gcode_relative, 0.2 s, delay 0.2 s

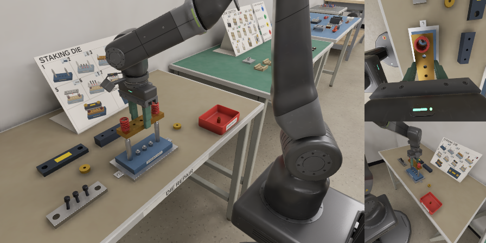R 480 176 142, -1 0 -100, 100 6 -1, 44. Base. Camera -36 546 544, 57 -61 -54, -73 -68 0

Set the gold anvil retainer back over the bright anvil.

G91 G1 X-0.8 Y0.1 Z-11.8 A0.0 B0.0 C0.0 S33.8
